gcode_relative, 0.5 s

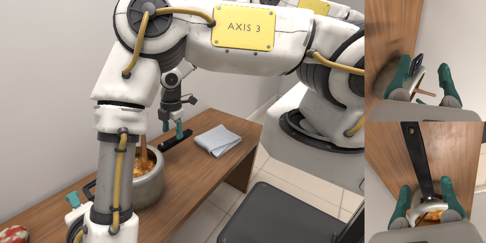R 446 157 143, -1 -1 -100, -100 1 1, 53. L 387 497 133, 93 -8 -37, 37 -2 93, 50. Camera 54 533 488, 59 -64 -49, -74 -67 -1

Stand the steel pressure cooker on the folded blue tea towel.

T1 G91 G1 X0.4 Y0.1 Z0.1 A0.3 B0.2 C0.2 S52.9
T2 G91 G1 X4.7 Y-6.8 Z-4.8 A-0.6 B-7.7 C-17.5 S49.7
